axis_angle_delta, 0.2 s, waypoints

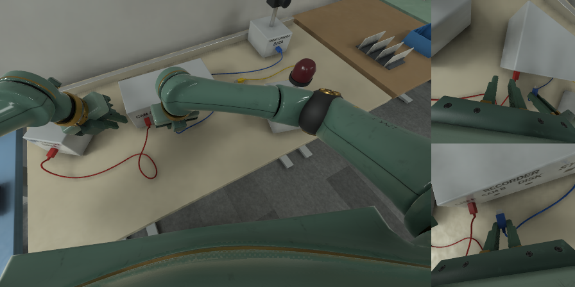R 471 83 61, 30 25 -92, 26 -95 -17, 16. L 471 231 97, 38 -25 -89, 25 -90 36, 23. Base. Camera 148 -8 511, 47 -6 -88, -12 -99 0

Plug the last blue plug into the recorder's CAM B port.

right position: 1.1 0.5 -1.1; rotation: -0.90 -0.39 0.17 5.9; gripper: 0.0
left position: -0.2 1.6 -1.3; rotation: 0.83 -0.10 0.56 5.4
base: 0.0 0.0 0.0
